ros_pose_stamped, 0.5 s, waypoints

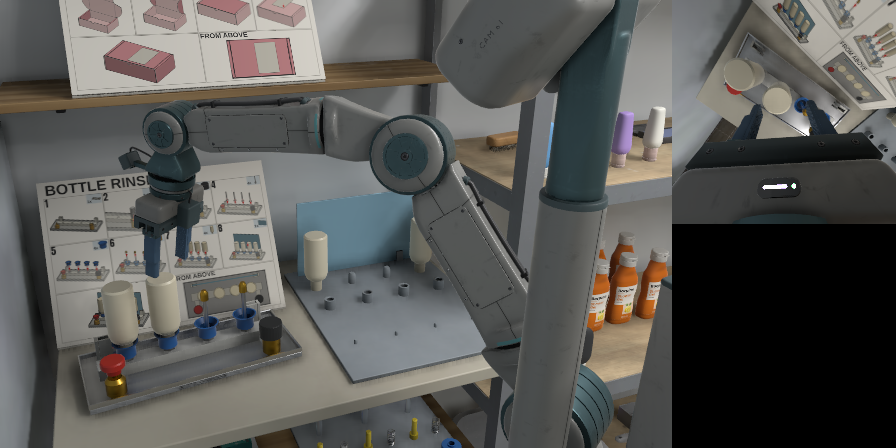R 498 426 196, 13 13 -98, 71 -71 0, 64. Base. Camera -456 497 633, 87 -33 -38, -35 -94 0
pose: {position: {x: 0.4982, y: 0.4262, z: 0.1956}, orientation: {x: -0.920, y: -0.381, z: -0.086, w: 0.033}}
gripper: {position: 0.0638}
base: {forward: 0.0000, left: 0.0000, turn_left: 0.000}

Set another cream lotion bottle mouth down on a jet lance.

pose: {position: {x: 0.5813, y: 0.2444, z: 0.1921}, orientation: {x: -0.925, y: -0.301, z: -0.222, w: 0.067}}
base: {forward: -0.0001, left: 0.0000, turn_left: 0.000}
